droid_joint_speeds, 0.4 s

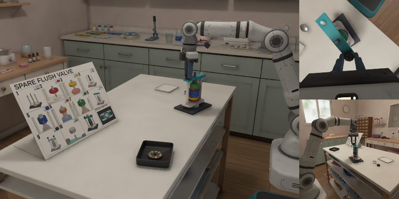R joints -4 19 72 0 89 -32, 597 41 189, 0 -1 -100, -60 80 0, 29. Torso joints 245. Base. Camera 261 1426 597, 34 -87 -35, -93 -36 0

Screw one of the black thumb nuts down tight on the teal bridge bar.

[0.00, 0.01, -0.01, 0.00, 0.01, 1.29, 0.79, 0.000, 0.000, 0.000, 0.000]
